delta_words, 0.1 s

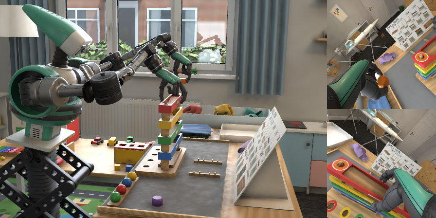R 39 264 1599, 1 100 8, 98 0 -19, 67, tips 15 6 124, 24 87 125, 7 88 126, -10 40 66, -21 39 59. L 96 213 1880, 0 100 0, -95 0 32, 19, tips 15 -22 124, 15 -69 125, 6 -44 67, -10 -42 59, -21 -40 54. Base. Camera 549, 0 19 98, 100 -1 0

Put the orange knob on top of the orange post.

R right 1 up 6 away 1 open 1t500500500i500500500m500500500r500501500l500500500 L right 0 close 15t500495499i501505499m500500500r500500500l500500500 B500500500
